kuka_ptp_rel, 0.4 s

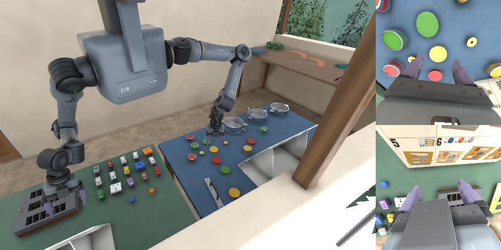R joints -33 16 13 139 51 -103 -51, 249 -427 182, 17 -18 -97, -1 -98 18, 94. L joints 68 74 -121 125 -47 -32 94, 227 340 67, 0 0 -100, 58 81 0, 72. Torso joints 539. Base. Camera 824 -267 835, -66 46 -60, 59 81 -3

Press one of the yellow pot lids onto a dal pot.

R: PTP_REL {A1 0.05, A2 0.02, A3 -0.02, A4 -0.03, A5 -0.01, A6 0.00, A7 0.03}
L: PTP_REL {A1 -4.44, A2 -3.46, A3 -0.69, A4 -5.12, A5 6.36, A6 -0.77, A7 -2.67}
